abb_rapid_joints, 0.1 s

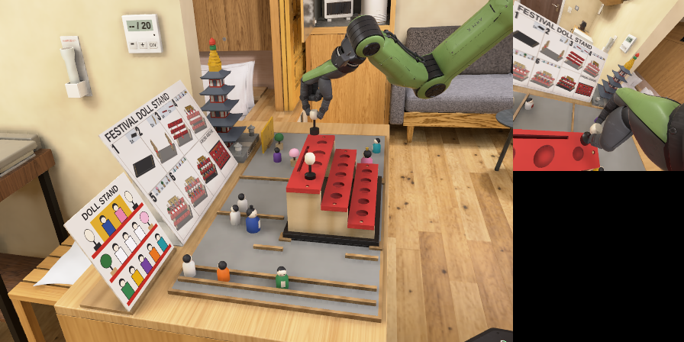R joints 17 37 113 -109 63, 485 -428 217, 6 -6 -100, 39 -92 8, 9, tips 15 30 124, 15 63 125, 6 44 69, -10 41 61. Torso joints 853. Base. Camera 1048 475 592, -36 -82 -45, -90 43 -7
MoveAbsJ [16.8,37.2,112.7,-109.5,63.2], vmax, fine, tool0;
g_MoveTo 8.6;
Set_thumb [15.0,29.7,124.3];
Set_index [15.3,63.0,125.5];
Set_middle [6.4,43.7,68.7];
Set_ring [-10.0,41.2,61.2];
Set_torso [852.6];
Set_base [0.0,0.0,0.0];

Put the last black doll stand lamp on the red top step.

MoveAbsJ [14.6,36.2,115.6,-110.5,63.8], vmax, fine, tool0;
g_MoveTo 0.0;
Set_thumb [16.0,34.8,123.4];
Set_index [16.2,58.6,124.6];
Set_middle [6.3,43.6,68.5];
Set_ring [-10.0,41.3,61.1];
Set_base [0.1,0.0,0.0];
